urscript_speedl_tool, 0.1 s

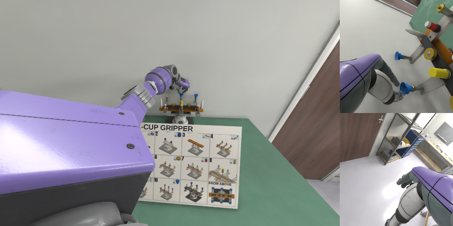R 461 42 -347, 0 100 0, 96 0 29, 96, tips 15 -12 123, 21 106 124, 4 106 125, -13 107 122. L 84 295 766, -10 81 58, -98 2 -20, 3, tips 15 -34 124, 16 -61 125, 6 -43 74, -10 -40 66. Base. Head 63 32. Camera 517, 0 52 85, 100 0 0

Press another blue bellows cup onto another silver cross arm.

speedl(in_tool([0.000, 0.000, 0.000, 0.00, 0.00, 0.00]), a=5) # right
rq_move(0) # right
set_thumb([0.000, 0.000, 0.000]) # right
set_index([0.000, 0.000, 0.000]) # right
set_middle([0.000, 0.000, 0.000]) # right
set_ring([0.000, 0.000, 0.000]) # right
speedl(in_tool([-0.001, 0.001, 0.006, 0.00, 0.00, 0.00]), a=5) # left
rq_move(255) # left
set_thumb([-0.008, 0.102, 0.038]) # left
set_index([-0.017, -0.082, 0.037]) # left
set_middle([0.000, -0.001, 0.021]) # left
set_ring([0.000, 0.000, 0.030]) # left
set_base([0.000, 0.000, 0.00])
set_head([0.00, 0.00])
